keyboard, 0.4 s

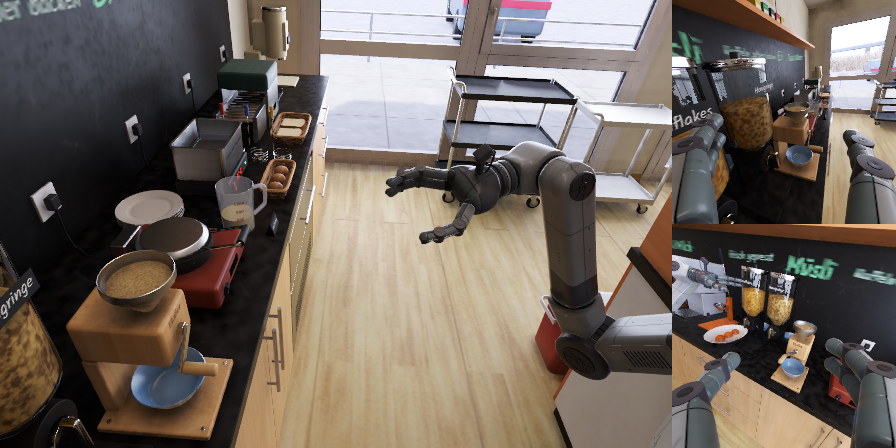R 130 355 552, -92 17 -34, -37 -23 90, 94, tips 0 -58 146, 12 53 147, -12 53 147. L -229 362 136, -33 7 94, 94 15 32, 126, tips 0 75 145, 12 -74 147, -12 -74 147. Camera 1724, 2 58 82, 100 -3 0

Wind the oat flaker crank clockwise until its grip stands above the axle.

R> a65 f61 s21 k2 e7 l8 x29 thumb 0 10 0 index 0 -15 0 middle 0 -15 0
